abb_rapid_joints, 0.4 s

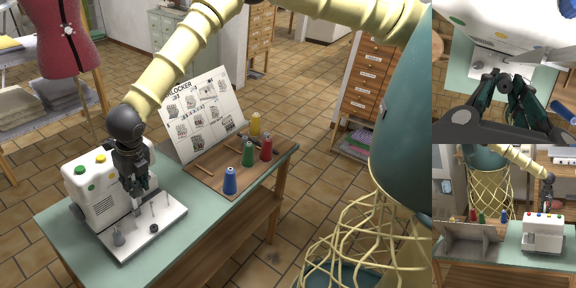R joints 108 -8 49 74 -67 -59 97, 794 222 205, 13 -9 -99, -43 -90 2, 28. Torso joints 780. Camera 402 705 794, 24 -76 -61, -95 -30 0
MoveAbsJ [107.5,-8.1,49.5,74.3,-67.1,-58.9,96.8], vmax, fine, tool0;
g_MoveTo 28.4;
Set_torso [779.9];

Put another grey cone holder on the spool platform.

MoveAbsJ [102.0,-11.6,47.9,67.7,-68.7,-57.5,96.3], vmax, fine, tool0;
g_MoveTo 19.0;
